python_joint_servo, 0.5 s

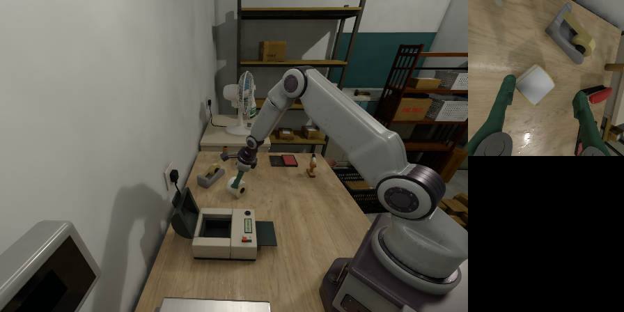R joints 7 55 96 -13 2 -34, 543 -64 104, 45 -6 -89, 57 -75 33, 100. Camera 66 398 572, 64 -59 -50, -68 -73 0
arm.servo_j([0.115, 0.968, 1.678, -0.220, 0.027, -0.597])
arm.gripper.move(0.100)

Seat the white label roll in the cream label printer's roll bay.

arm.servo_j([0.108, 0.978, 1.550, -0.059, 0.264, -0.969])
